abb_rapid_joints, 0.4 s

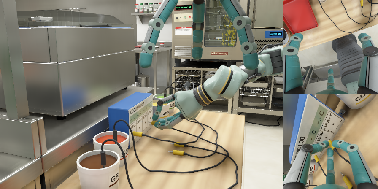R joints 69 54 -84 111 43 -81 -75, 632 -312 51, 80 -14 -58, -57 11 -82, 11, tips 0 -13 146, 12 6 147, -12 6 147. L joints 119 14 -97 76 -104 119 -69, 519 44 288, 0 0 -100, 0 -100 0, 142, tips 0 82 147, 71 -41 147, -71 -41 147. Torso joints 306. Camera 514 453 328, 21 -95 -24, -98 -22 -1
T_ROB_R: MoveAbsJ [68.7,53.8,-83.7,111.1,43.1,-81.0,-75.2], vmax, fine, tool0;
T_ROB_R: g_MoveTo 10.9;
T_ROB_R: Set_thumb [0.0,-13.4,146.5];
T_ROB_R: Set_index [11.8,6.0,146.5];
T_ROB_R: Set_middle [-12.4,5.9,146.8];
T_ROB_L: MoveAbsJ [118.7,13.7,-97.2,75.6,-103.7,119.4,-68.8], vmax, fine, tool0;
T_ROB_L: g_MoveTo 142.1;
T_ROB_L: Set_thumb [0.0,82.0,146.6];
T_ROB_L: Set_index [71.1,-41.1,146.5];
T_ROB_L: Set_middle [-71.1,-41.0,146.5];
Set_torso [305.9];

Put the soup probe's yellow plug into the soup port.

T_ROB_R: MoveAbsJ [69.1,53.3,-83.8,110.3,43.8,-81.0,-75.9], vmax, fine, tool0;
T_ROB_R: g_MoveTo 0.0;
T_ROB_R: Set_thumb [0.0,-13.2,146.4];
T_ROB_R: Set_index [6.1,6.1,144.0];
T_ROB_R: Set_middle [-6.3,5.1,143.9];
